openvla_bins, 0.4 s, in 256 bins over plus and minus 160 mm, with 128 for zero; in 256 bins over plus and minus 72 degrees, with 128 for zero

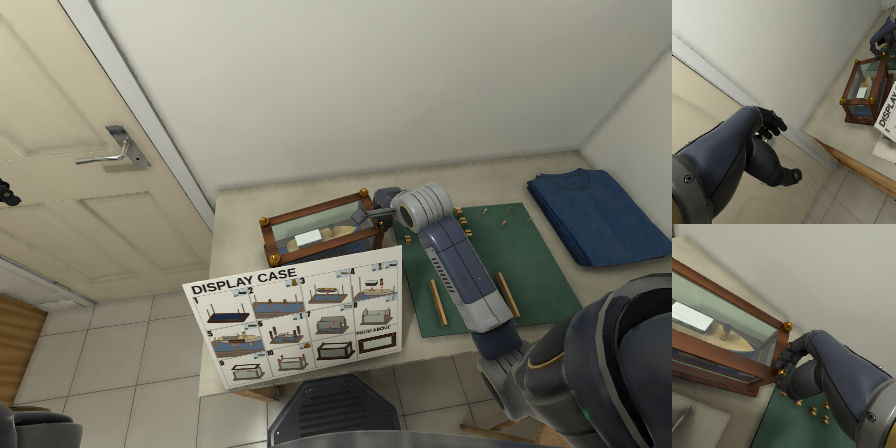R 111 -4 720, 0 55 83, -18 -82 54, 6, tips 13 36 123, 24 56 125, 5 57 123, -10 41 57, -22 41 52. L -458 -1 381, 8 38 92, -36 87 -33, 66, tips 15 -6 125, 21 -87 125, 4 -87 125, -12 -88 122, -27 -89 109. Base. Head -9 56. Camera 1577, 0 -55 -83

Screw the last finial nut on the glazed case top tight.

128 124 124 128 160 176 0 126 119 132 129 132 130 128 131 129 128 128 128 128 128 128 128 127 129 128 128 128 175 128 128 128 128 128 128 128 128 128 128 128 128 128 128 128 128 128 128 128 128
